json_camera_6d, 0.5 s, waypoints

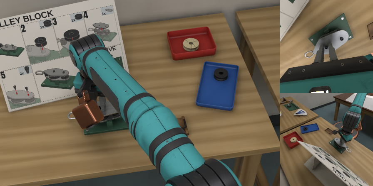R -126 40 1278, 6 67 74, 97 12 -19, 16. Base. Camera 1877, -6 -67 -74
{"arm": {"position": [-0.126, 0.040, 1.278], "rotation": [0.222, -0.733, 0.643, 0.973, 0.125, -0.194], "gripper": 0.016}, "base": [0.000, 0.000, 0.000]}

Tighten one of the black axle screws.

{"arm": {"position": [-0.126, 0.040, 1.279], "rotation": [0.113, -0.739, 0.664, 0.992, 0.042, -0.121], "gripper": 0.001}, "base": [0.000, 0.000, 0.000]}
